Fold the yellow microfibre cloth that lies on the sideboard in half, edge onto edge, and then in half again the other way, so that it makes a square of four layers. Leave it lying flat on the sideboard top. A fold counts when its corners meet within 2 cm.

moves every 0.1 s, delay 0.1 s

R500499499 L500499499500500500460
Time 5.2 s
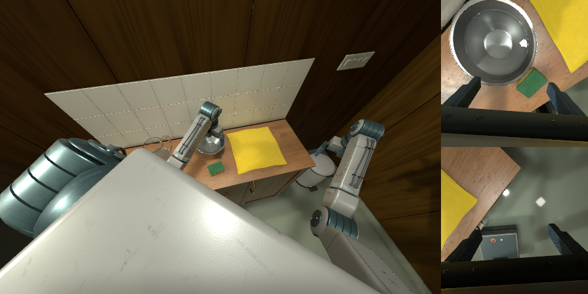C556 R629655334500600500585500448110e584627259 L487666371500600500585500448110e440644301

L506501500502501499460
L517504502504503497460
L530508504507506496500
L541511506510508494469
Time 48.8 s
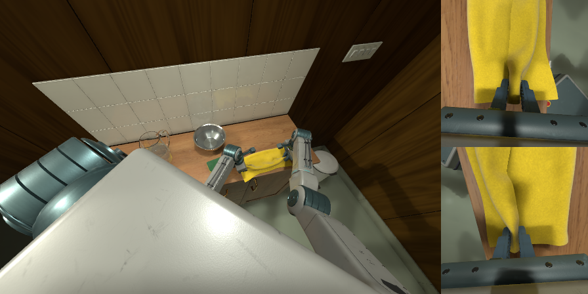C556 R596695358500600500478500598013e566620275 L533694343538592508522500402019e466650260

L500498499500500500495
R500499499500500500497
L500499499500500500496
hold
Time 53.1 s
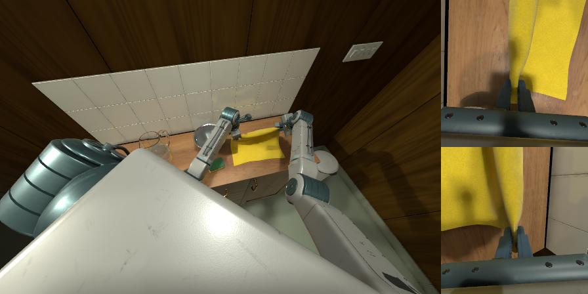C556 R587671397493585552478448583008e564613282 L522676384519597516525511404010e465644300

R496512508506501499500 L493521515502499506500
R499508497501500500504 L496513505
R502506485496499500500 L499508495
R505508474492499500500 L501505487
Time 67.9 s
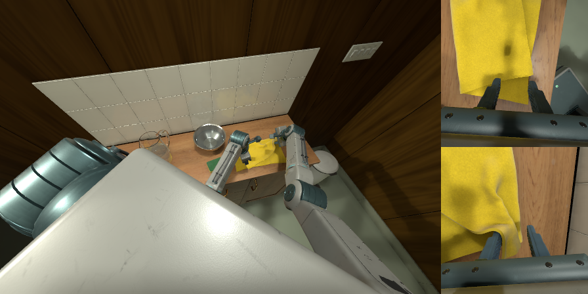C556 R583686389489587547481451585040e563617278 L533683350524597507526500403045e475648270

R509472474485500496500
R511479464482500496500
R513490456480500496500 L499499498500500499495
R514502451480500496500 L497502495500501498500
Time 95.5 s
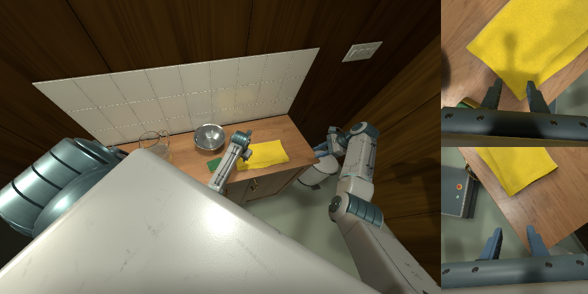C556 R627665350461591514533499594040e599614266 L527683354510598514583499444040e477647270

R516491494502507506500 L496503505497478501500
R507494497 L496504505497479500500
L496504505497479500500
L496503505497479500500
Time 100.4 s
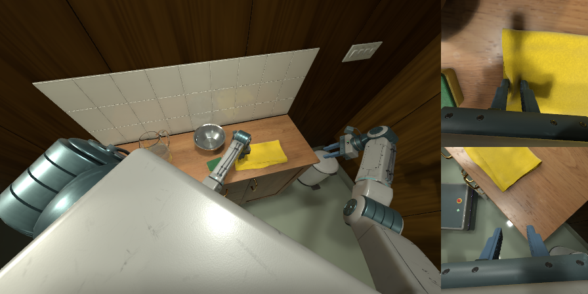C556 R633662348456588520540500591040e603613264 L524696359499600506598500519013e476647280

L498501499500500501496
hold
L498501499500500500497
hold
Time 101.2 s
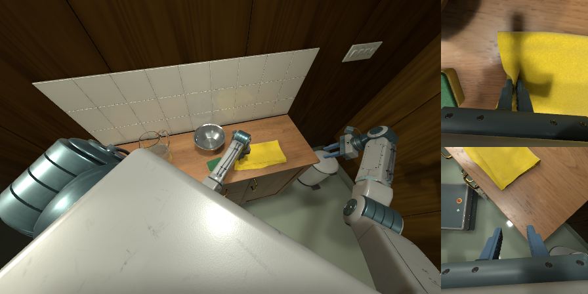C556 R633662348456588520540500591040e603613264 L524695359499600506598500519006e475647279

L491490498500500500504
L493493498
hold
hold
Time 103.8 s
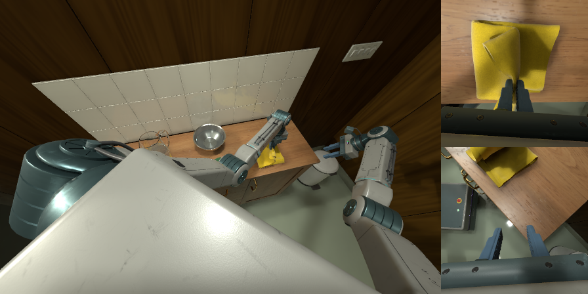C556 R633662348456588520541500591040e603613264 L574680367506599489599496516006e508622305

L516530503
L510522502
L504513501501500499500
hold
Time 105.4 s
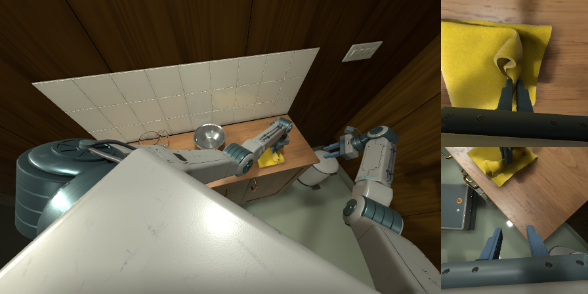C556 R633662348456588520540500591040e603613264 L581692368508599492599494516006e512615312

L499498499500484499500
L500499499500483499500
L500499499500488499500
hold
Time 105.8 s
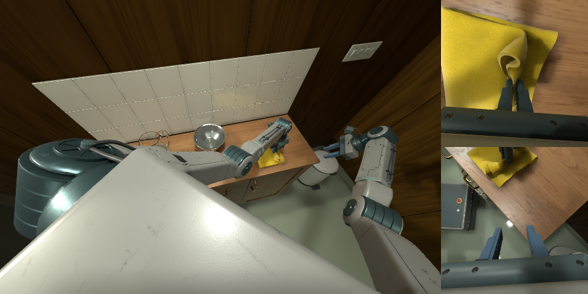C556 R633662348456588520540500591040e603613264 L581691368510599493595493532006e512616310

L498499499500498500500
hold
hold
L499499499500500500534
hold
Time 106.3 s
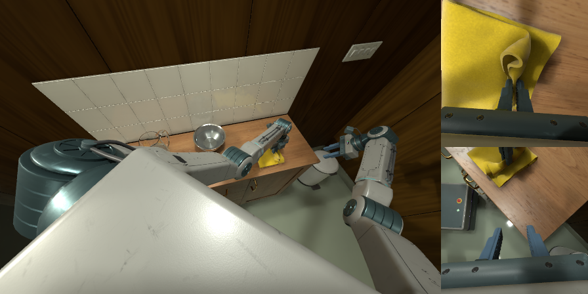C556 R633662348456588520540500591040e603613264 L581692368510599494593493537006e511617310

hold
hold
hold
L498498500
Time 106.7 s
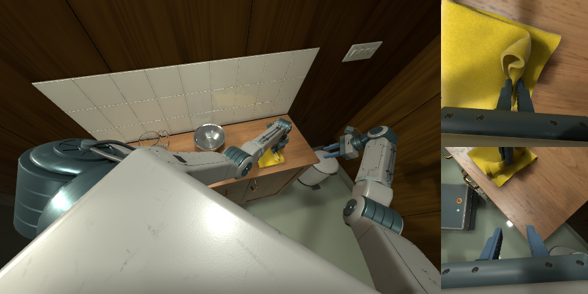C556 R633662348456588520540500591040e603613264 L581692368510599494593493537029e512616310

hold
hold
hold
hold
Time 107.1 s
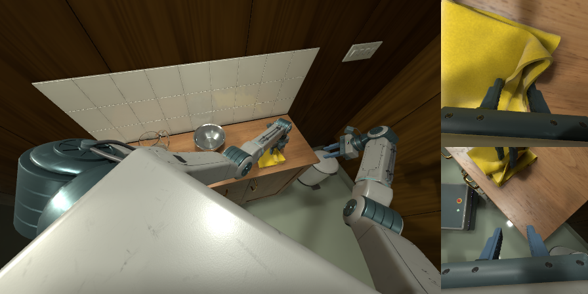C556 R633662348456588520540500591040e603613264 L581692368510599494593493537040e511616310

hold
L503497499500500498500
L508497499501500495500
L512496499502500493500
L514496500503500492500
L515496501503500492500
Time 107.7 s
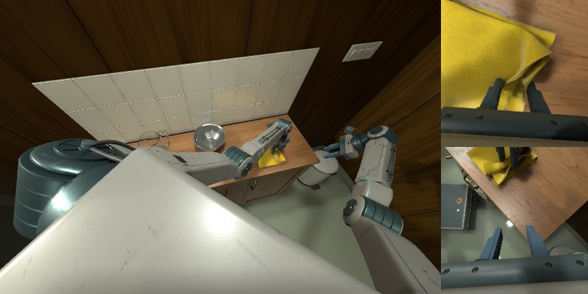C556 R633662348456588520540500591040e603613264 L584691368516599495592487537040e511617309

L516495501503500492500
L515494501503500492500
L513492501503500493500
L510487501502500495500
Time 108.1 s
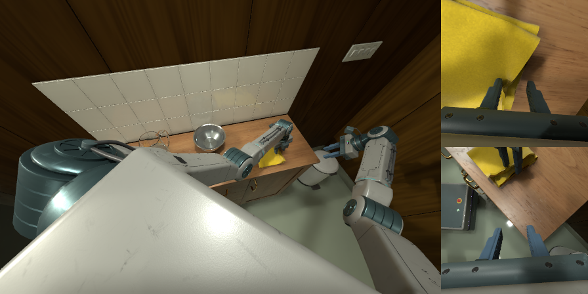C556 R633662348456588520540500591040e603613264 L590690369524597498591478536040e512617309

L507482500501500497500
L502477499
L498477499
L497483499
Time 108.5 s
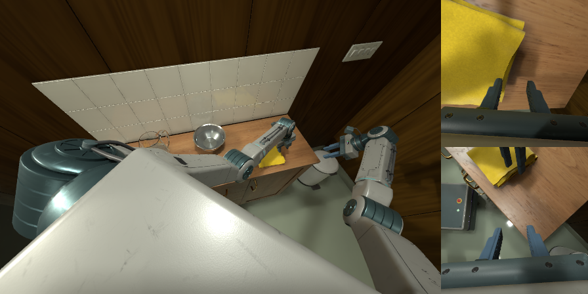C556 R633662348456588520540500591040e603613264 L593684369528596500590473536040e512618306

hold
hold
hold
hold
hold
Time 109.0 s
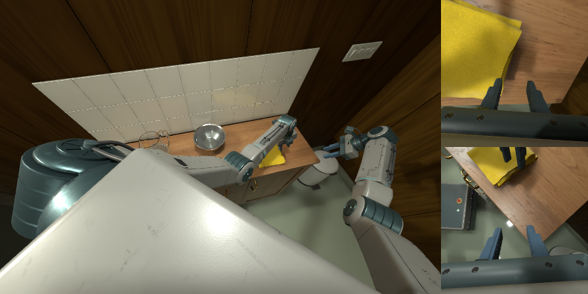C556 R633662348456588520540500591040e603613264 L593681369528596500590474536040e512618306

R498498499500500500540 L492500506504503502493
R498498499500500500540 L485502514509506505500
R498498499500500500540 L479505520512509507500
R498498499500500500540 L478507521513510508500
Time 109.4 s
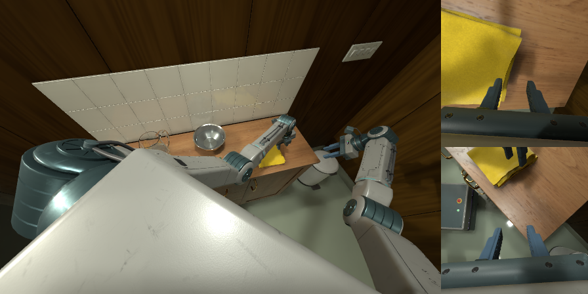C556 R633662348456588520540500591040e603613264 L589682373524597506593475528033e511619306

R499498499500500500540 L479509519513509507493
R499498499500500500540 L483510516511508506500
R499498499500500500534 L488511511507505504493
L493511508
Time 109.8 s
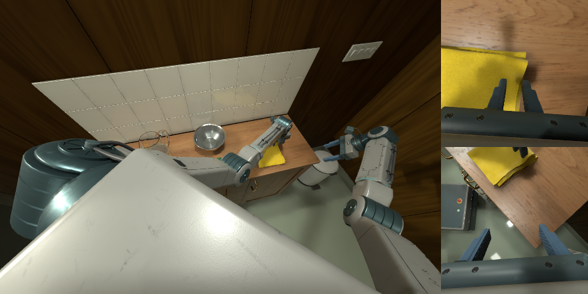C556 R633662348456587520540500591080e603613264 L583686379518597516596479516018e510620305

L496510506501501500496
L497507506
L497505506
L498503506
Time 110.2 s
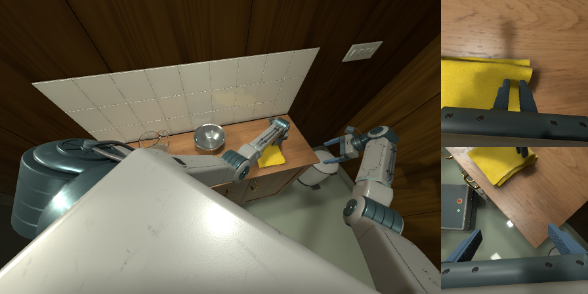C556 R633662348456587520540500591110e603613264 L582690381518597517597480515015e509620308

L497501506
L497500505
L497499504
hold
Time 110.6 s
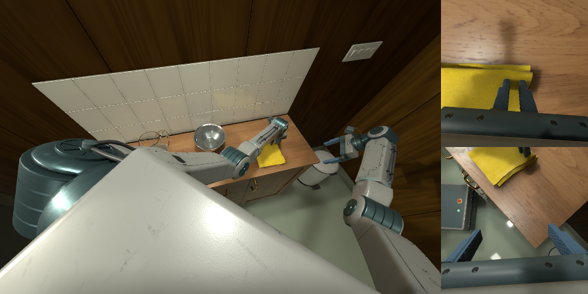C556 R633662348456587520540500591110e603613264 L582691384518597517597480515015e509618311

hold
L499498499
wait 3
L499498499
R498498500
hold
hold
R498498499
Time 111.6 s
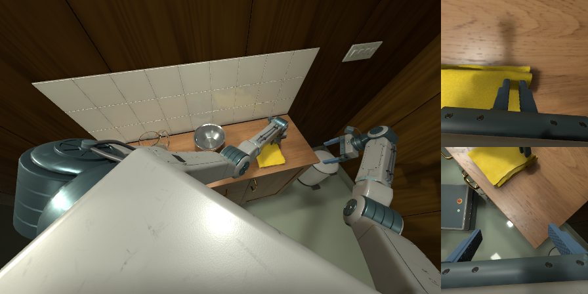C556 R633662348456587520540500591110e603613264 L582691384518597517597480515015e509617311

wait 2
L498499501501500501500
L498500502
L498500505
L498500505
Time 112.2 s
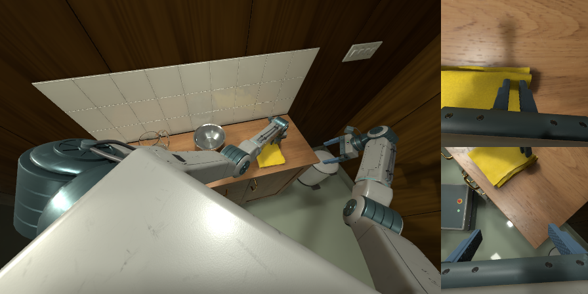C556 R633662348456587520540500591110e603613264 L582691385517597518597480514015e510617312

L498499504
L498498502
hold
hold
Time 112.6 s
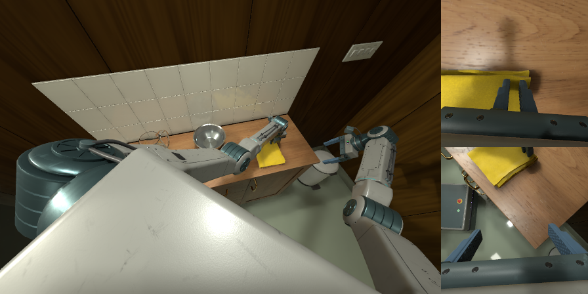C556 R633662348456587520540500591110e603613264 L582691386517597518597480514015e510615314

hold
L498500499
L498502500499499499500
L498502501
L498500503
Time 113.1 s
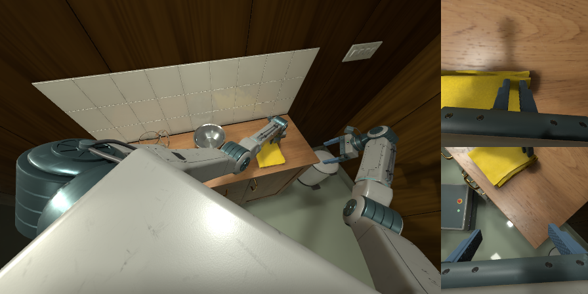C556 R633662348456587520540500591110e603613264 L582692387517597518597480515015e510615314

L498499503
L498498504
hold
hold
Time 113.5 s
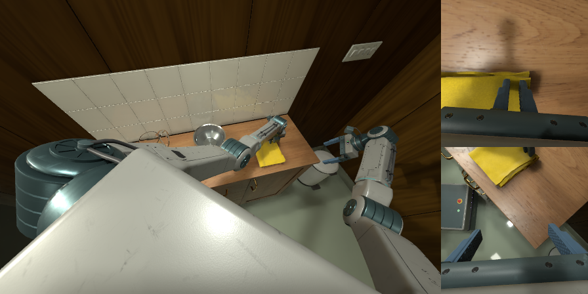C556 R633662348456587520540500591110e603613264 L582692388517597517597480516015e510613317

hold
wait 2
L496488497501501500525
R497499500500499499493 L491477495501502500500
R491503503499496496500 L478469490501507501500
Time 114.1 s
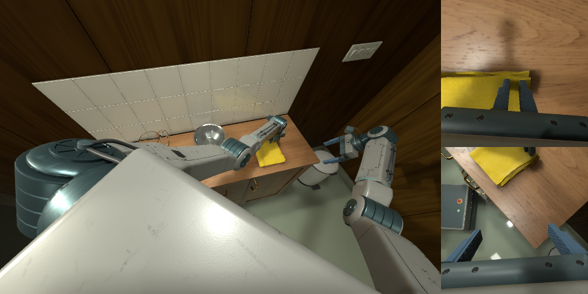C556 R633662348456587520540500591110e603613264 L581691388517597517597480515015e510613316

R483507507499493492500 L464468485501512502500
R474511511498489489493 L452470482501517503500
R469514514498487486500 L445473481502520503500
R467515516497485485493 L443475480502521503500
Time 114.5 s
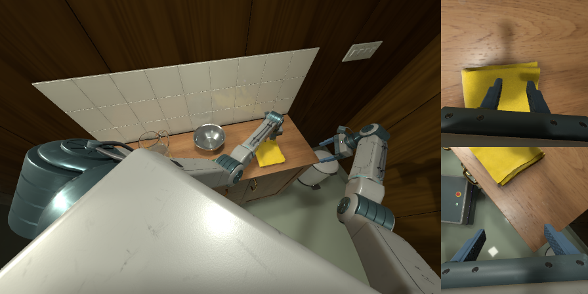C556 R627666351462592514531498595097e595614268 L569680383518597517598482500040e500630302

R468517516497485485500 L443478480502522503500
R468517516498485485495 L444480480502522503500
R468517516499485485500 L446483479502522504500
R467517517501485485500 L449485480502521503500
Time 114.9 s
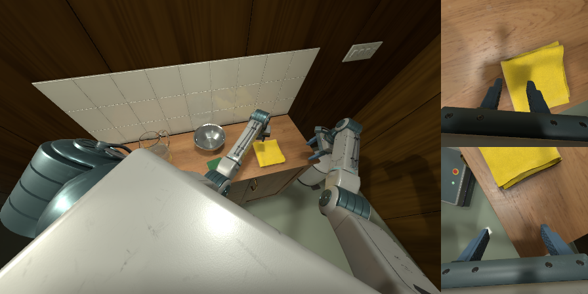C556 R618671356476597506515497599085e587614273 L552673377519597515596485477040e491637295

R467517518502485485500 L454487481502520503500
R467517518502485485500 L460489485502517502500
R468516518502485485500 L469491488501513502500
R468518517502485485500 L480494493500508502500
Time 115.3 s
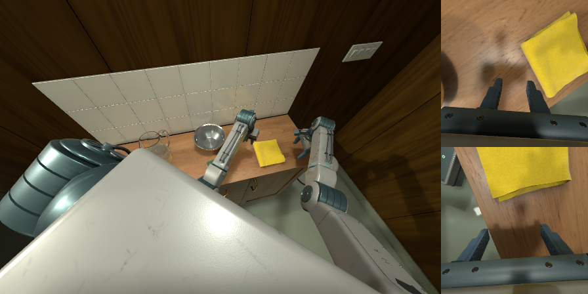C556 R606678363493600504496495600085e575616277 L536668371519597513588489454040e480643290

R470519517503486486500 L491497496500504501500
R474518515503487487500
R479516513503490489500
R487510508502493492500
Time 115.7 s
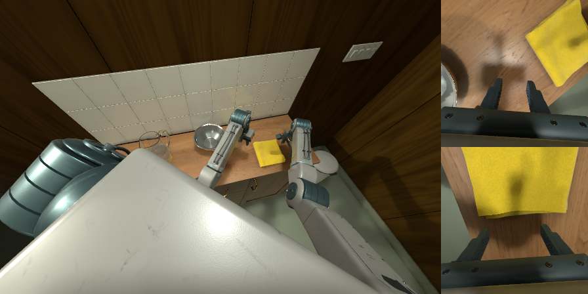C556 R596685369509599507478495597085e564615279 L531667369519597512585490448040e477645289

R493504503
hold
R500499498
hold
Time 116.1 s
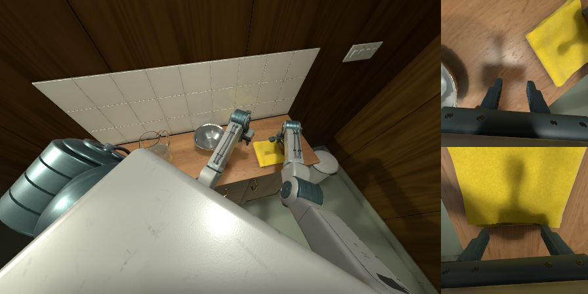C556 R592688371516598510471495596085e560615280 L531667369519597512585490448040e477645289

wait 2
R501498498
R502499498 L501499499
hold
R501499498
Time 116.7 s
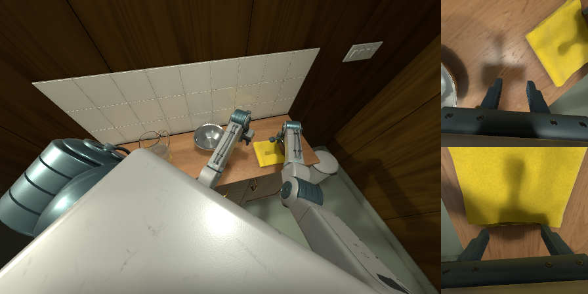C556 R593688371515598510471495596085e560615280 L531667369519597512585490448040e477645289

hold
R500498498
hold
R499499498
R498501498
R497503498
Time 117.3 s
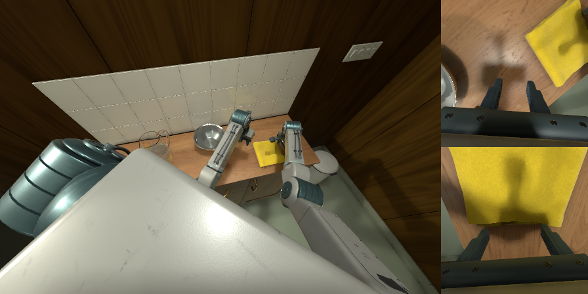C556 R593688371515598510471495596085e560615280 L531667369519597512585490448040e477645289

R498505498
R499505498
R500505498
R500503499
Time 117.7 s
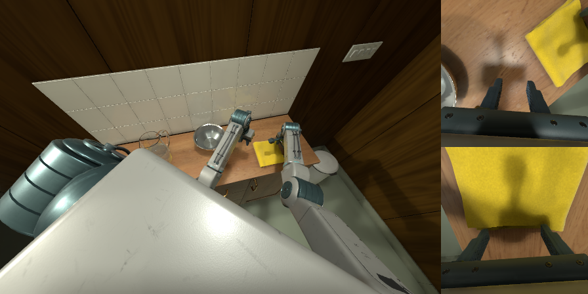C556 R592691371515598510471495596085e561615280 L531667369519597512585490448040e477645289

R500502499
R500502499
hold
R500501499
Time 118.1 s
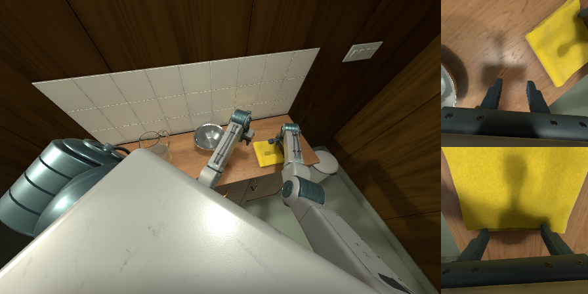C556 R592692371515598510471495596085e561614281 L531667369519597512585490448040e477645289

R499501498
R499502498
R500502498
hold
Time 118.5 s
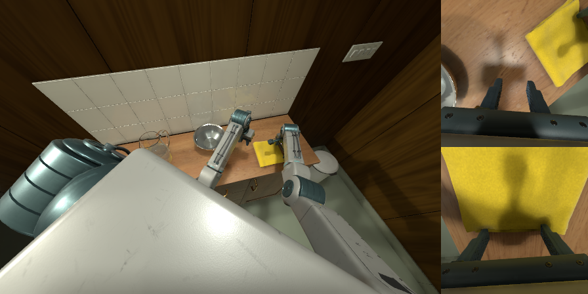C556 R592693371516598510471495596085e561614281 L531667369519597512585490448040e477645289

R500501498
R499502498
R499502498
R500502498
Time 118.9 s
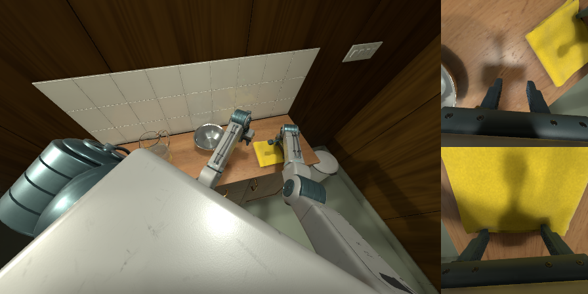C556 R592694371516598510471495596085e562614281 L531667369519597512585490448040e477645289

R500502498
R500498498
hold
hold
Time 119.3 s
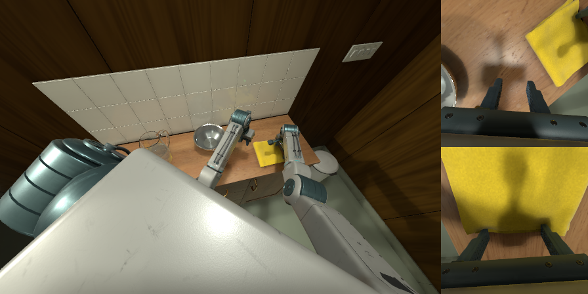C556 R592694371516598510471495596085e562613282 L531667369519597512585490448040e477645289

hold
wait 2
R499499499500500500511
hold
hold
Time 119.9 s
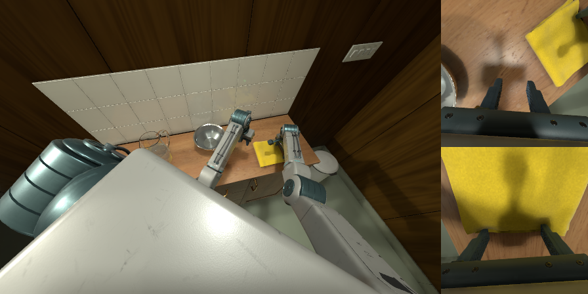C556 R592694371516598509471495596085e562614281 L531667369519597512585490448040e477645289

hold
hold
hold
hold
R500499498
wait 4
R500500498
hold
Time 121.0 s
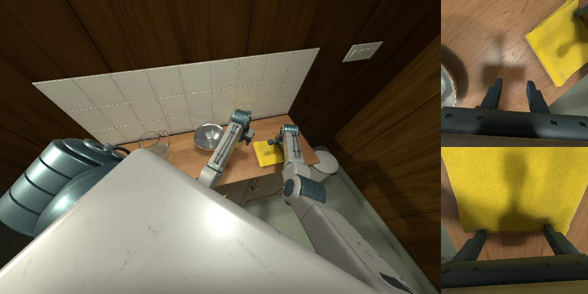C556 R592694371516598509471495596096e562613281 L531667369519597512585490448040e477645289

R500500499500500500512
R500499499
hold
hold
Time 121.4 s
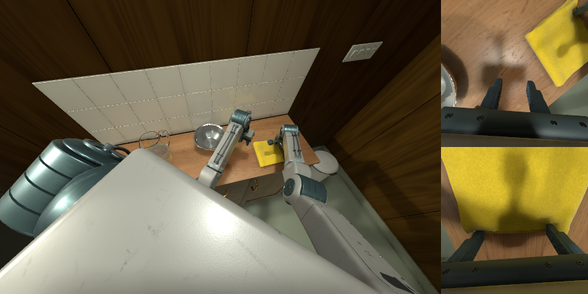C556 R592694371515598509471495596108e562613282 L531667369519597512585490448040e477645289

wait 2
R501491499
R504483498
R510477493500502502500
R516477486500503503500
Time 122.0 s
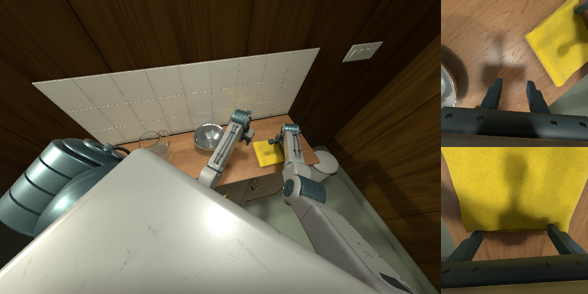C556 R593691371515598509471495596108e561615280 L531668369519597512585490448040e477645289

R522480480499504505500
R524484477499504506500
R524486478499504506500
R520489480499503505500
